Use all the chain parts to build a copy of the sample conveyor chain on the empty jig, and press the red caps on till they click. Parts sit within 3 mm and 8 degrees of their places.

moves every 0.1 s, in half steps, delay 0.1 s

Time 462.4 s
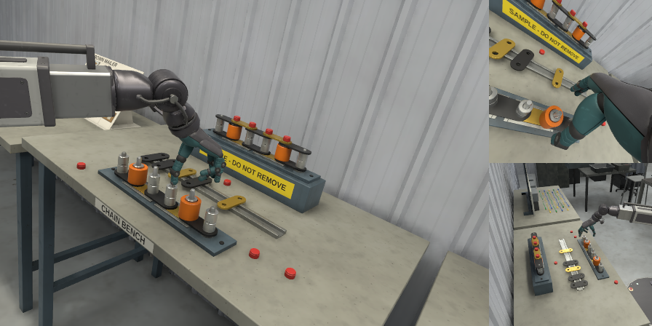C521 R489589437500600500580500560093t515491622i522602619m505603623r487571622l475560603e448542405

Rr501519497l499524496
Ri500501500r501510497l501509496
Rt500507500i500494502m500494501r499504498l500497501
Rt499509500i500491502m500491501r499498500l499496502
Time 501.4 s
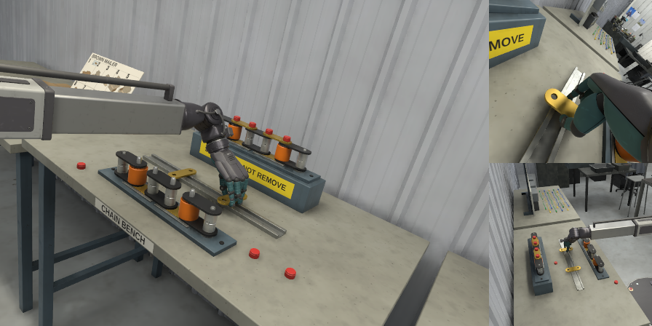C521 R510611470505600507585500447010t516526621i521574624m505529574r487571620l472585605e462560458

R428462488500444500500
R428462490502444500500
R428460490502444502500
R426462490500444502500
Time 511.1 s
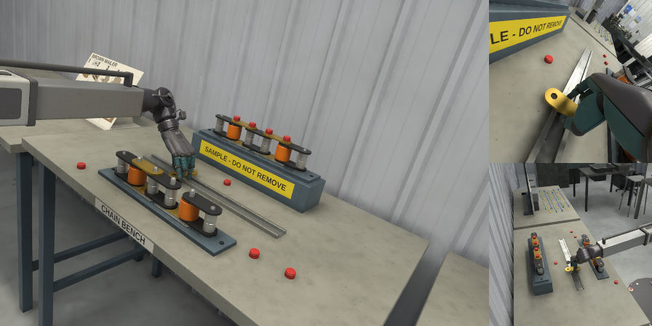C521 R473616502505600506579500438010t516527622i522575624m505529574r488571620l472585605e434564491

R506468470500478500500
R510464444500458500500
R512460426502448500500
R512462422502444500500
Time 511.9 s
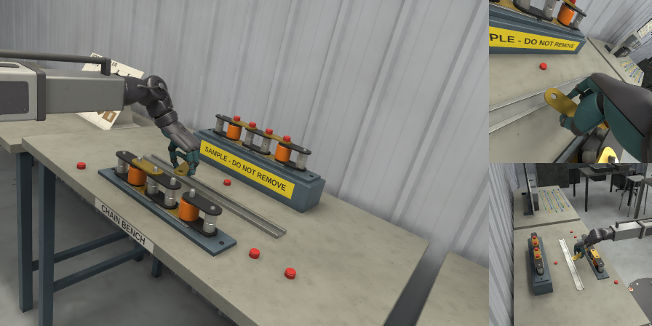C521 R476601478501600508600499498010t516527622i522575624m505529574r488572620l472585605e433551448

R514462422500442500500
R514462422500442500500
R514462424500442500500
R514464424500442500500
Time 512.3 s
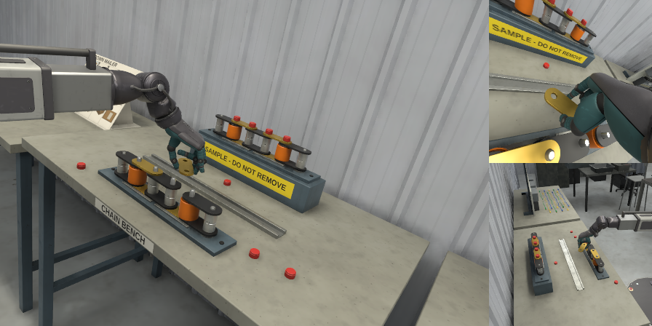C521 R479593461497600508592499540010t516527622i522575624m505529574r488572620l472585605e439545423

R514470422500442500500
R514482424500444500500
R510510440500446502500
R508536462500454502500
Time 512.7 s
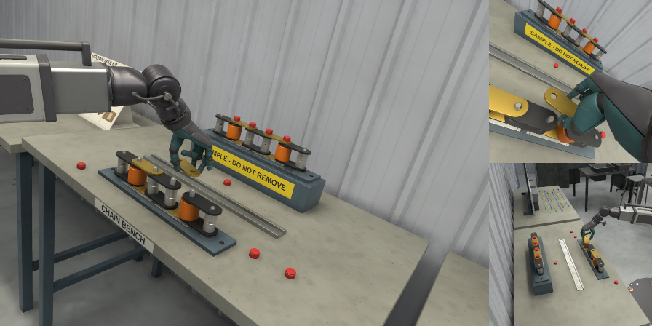C521 R481588445495600506567498575010t516527622i522575624m505529574r488572620l472585605e448542404

R506530484500472500500
R502512496
hold
hold
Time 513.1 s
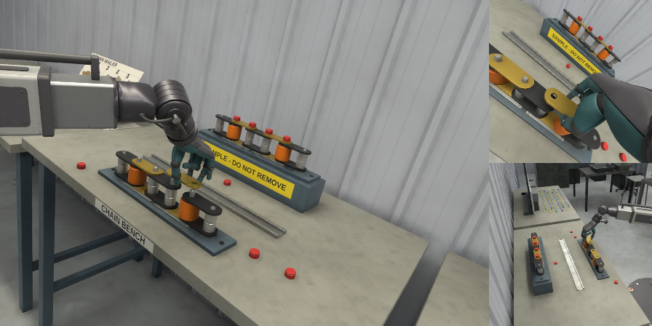C521 R482593441494600506553498585010t516527622i522575624m505529574r488572620l472585605e451546401

hold
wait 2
R502504500500502502500
R504508500500506502500
R504510500
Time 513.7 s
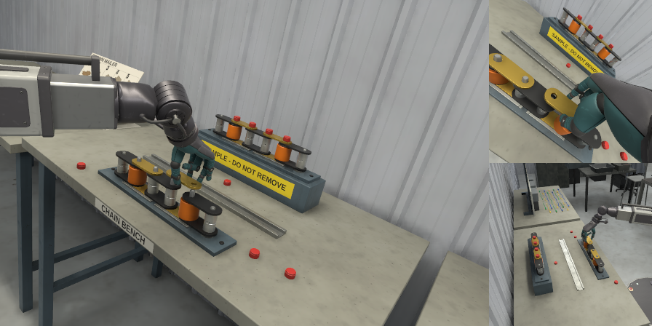C521 R482593441493600506555499584010t516527622i522575624m505529574r488572620l472585605e451546402

R502510500
R500508500
R500508500
R500510500
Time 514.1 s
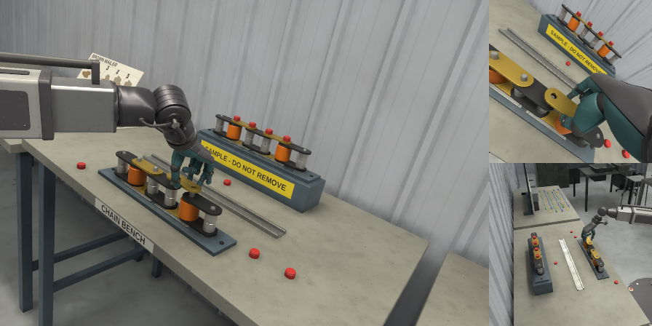C521 R482595441493600506555499583010t516527622i522575624m505529574r488572620l472585605e451548402

R500512500
R502510500
R502508500
R502506500
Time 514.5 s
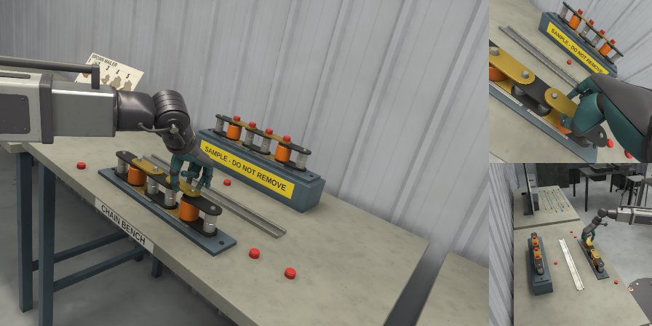C521 R482598441493600506555499583010t516527622i522575624m505529574r488572620l472585605e451550401

R502506500
hold
hold
Rt498498501r499494499
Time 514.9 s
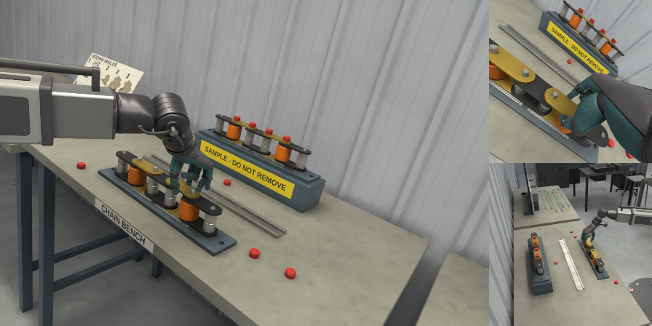C521 R482599441494600506555499583010t516527622i522575624m505529574r488572620l472585605e451551401

Rr499491498
Rt498491500i500504500r499503500
Rt500486499i500508500r501512500
Rt502483500i500512500r503515500
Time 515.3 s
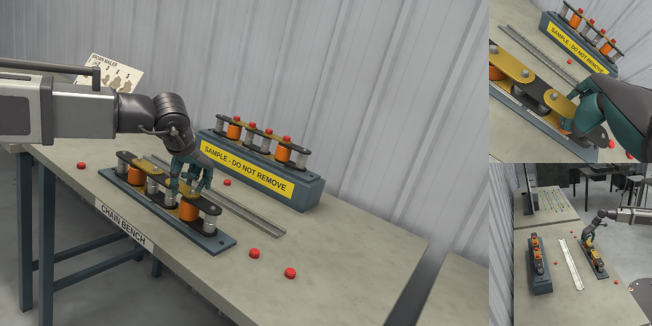C521 R482599441494600506555499583019t514519622i522577624m505529574r487574620l472585605e451550402

R500502500t502493499i500506500r503513499
Rt500499500i500500499r500502500
Ri500499500r499497500
Ri500499500r498495500
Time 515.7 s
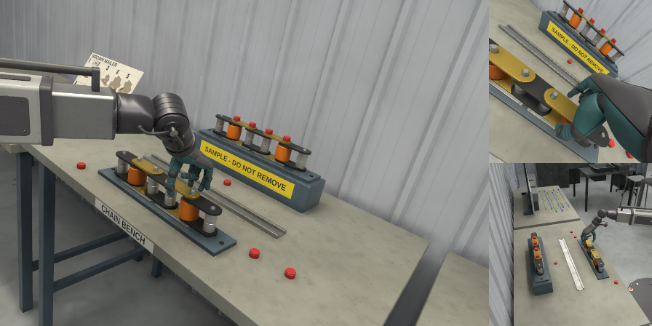C521 R482599441493600506555499583029t516511622i522582623m505529574r488583620l472585605e451551401

Ri499498500
hold
Rr500499500
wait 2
R502470500
R502444500
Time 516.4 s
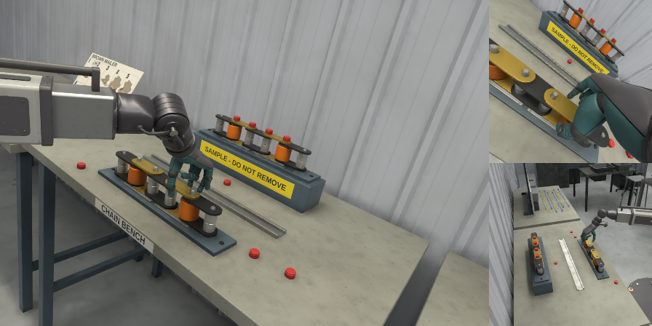C521 R482598441493600506555499583028t515511622i521580623m505529574r488579619l472585605e451549401

R500456500
R500484502
hold
hold
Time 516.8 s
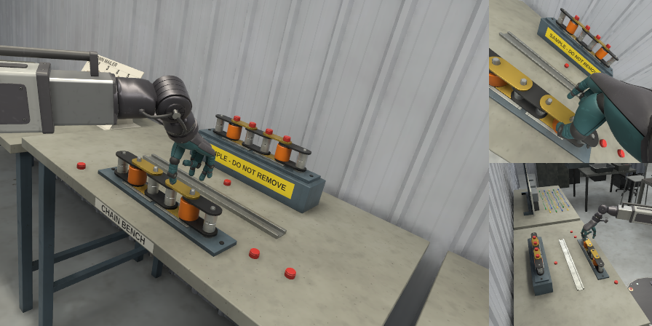C521 R482591441494600506555499583028t515511622i521580623m505529574r488579619l472585605e451544402

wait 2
Rt500499500i500502500m500500501
Rt500495501i501508500m500504514r500495499l500499500
Rt500487501i502516498m500524537r500479493l502486502
Rt500482500i503520496m500552546r502463479l505467495
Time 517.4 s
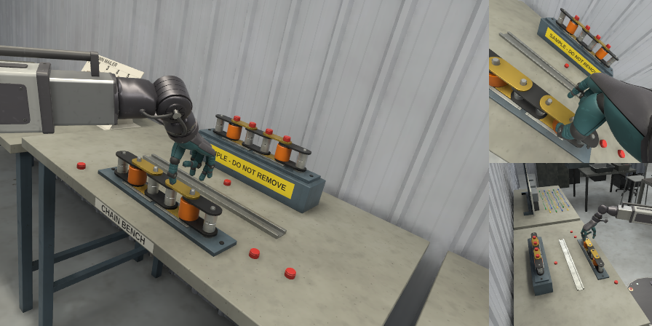C521 R482591441493600506555499583039t515507623i521587623m505533589r487573618l472582606e451544402

Rt500483499i502516496m501569534r503462468l508455479
Rm501549515r503474471l508462466
Rt500496499m501531501l506479473
Rm501513499
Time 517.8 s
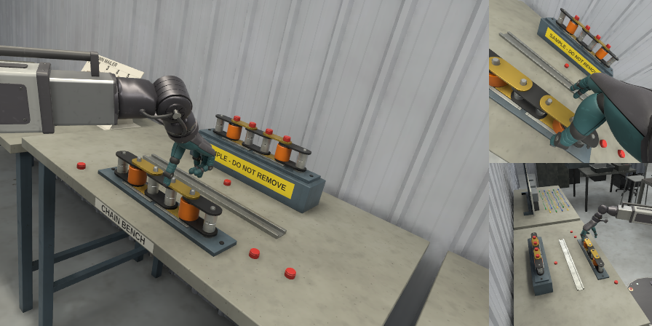C521 R482591441493600506555499583093t515490622i523603619m506598623r490534585l480534579e451544402

Rr501499497l501499494
R516498494t500503500i500497501m500494500r501498494l501499495
R540490482498498500500t500506500i500494502m500488500
R566492468498498498500t500510500i500491503m500488500
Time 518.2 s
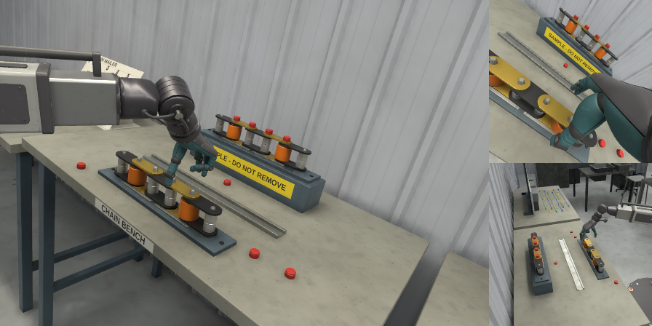C521 R486590439493600505555499584091t515493622i523601620m506598623r491532580l482533571e455543400

R586506460498498496500t500511500i500490503m500490500r500499498
R598518454496498496500t500511500i500489502m500491500
R602522452496498496500t500511500i500489501m500495500
R600522452496498496500t500509500i500496501m500495500
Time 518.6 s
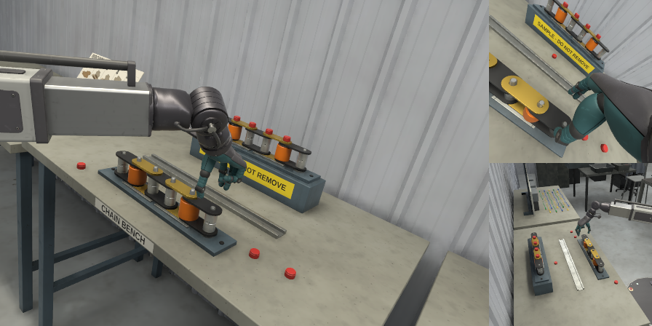C521 R506593429496600503553500585066t515506622i523587623m506587623r491531579l482532570e473545394

R600522454496498496500t500501500i500496500m500496500
R592528458498498496500t499500500
R580536462498498496500t499500500
R560544470496498496500t500503500
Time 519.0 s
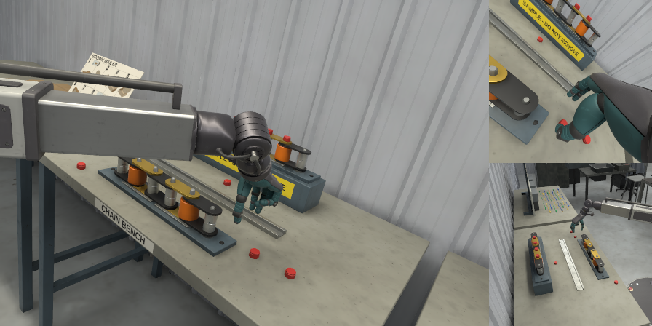C521 R526599420498600501552500586059t515509622i523583623m506583623r491531579l482532570e492550387

R534554484t501509499i500496500m500495499r500500498l500500499
R514544494498500496500t500501500i501500500m500500499r500500499l500500501
R504520498t500499500m500501500l500500501
Rt500497500i500502500
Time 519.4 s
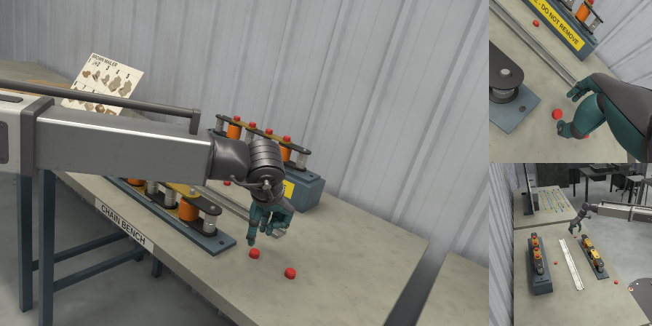C521 R531607417500600500551501586054t515513622i524582623m506582622r491532578l482532570e496557385

R500500502t500499500
hold
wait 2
R500498502
hold
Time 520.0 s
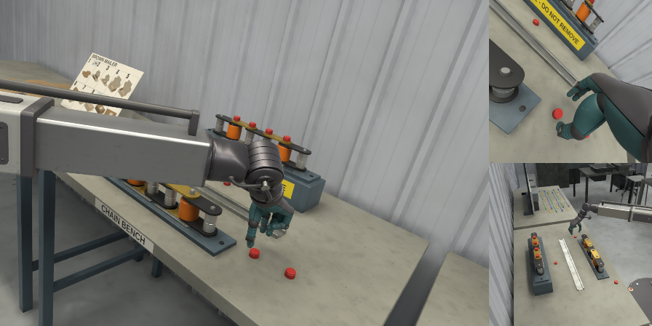C521 R531607417500600500551500586056t515512622i524583623m506583623r491532578l482532571e495557386

hold
hold
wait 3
R500522500t500503500i500497500m500497500
R500544500t500507500i500493500m500493500
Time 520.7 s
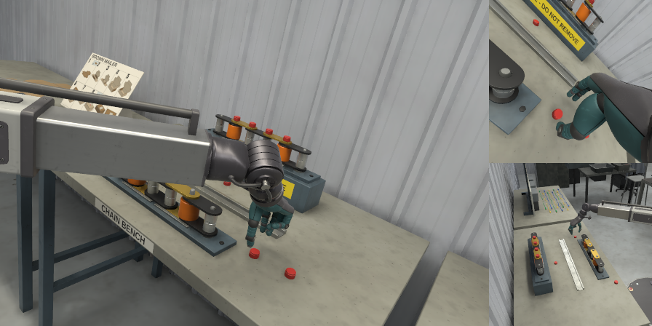C521 R531609417500600500551500586056t515512622i524583623m506583623r491532578l482532571e495558386

R500548502t500510500i500490500m500490500
R500540502t500510500i500489500m500489500
R500522502i500489500m500489500
R500508500i500489500m500489500
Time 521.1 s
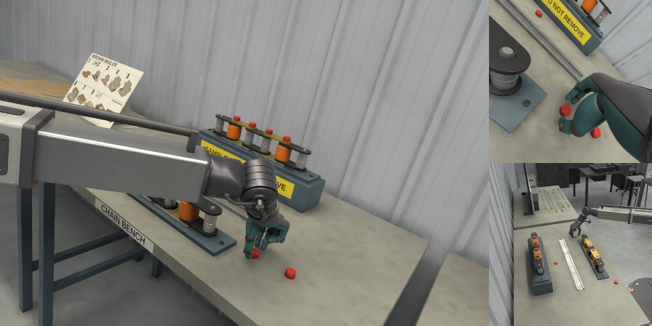C521 R531617418500600500551500586033t515523622i524571623m506570623r491532578l482532571e495565386

Rt500503500i500489499m500488500
Rt500506500i500494499m500495500
Rt500509500i500495499m500495500
Rt499505500i500498500
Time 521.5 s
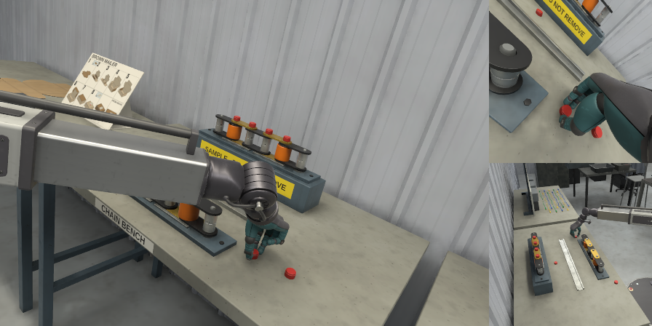C521 R531617417500600500551500586019t515527623i524561622m507561623r491532578l482532571e495565386

Rt500503499i500501500m500497499
Rt501509496i499498499m499494497r500499497l501500498
Rt502516494i498494498m499491495r500499496l502499496
Rt501512496i499495499m499493497
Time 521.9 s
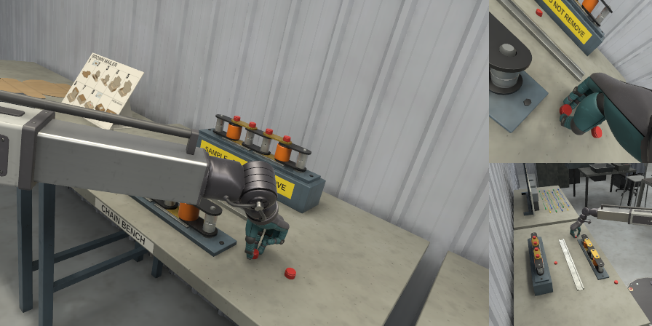C521 R531617417500600500551500586018t516528622i524561623m506560623r491531577l482532570e495565386

Rt500512497i499494499m500493498r500499496l502499496
Rm500493498r500499496l502499496
R500496502m500492497r500499496
R498470502t500513496r500499496l501499496
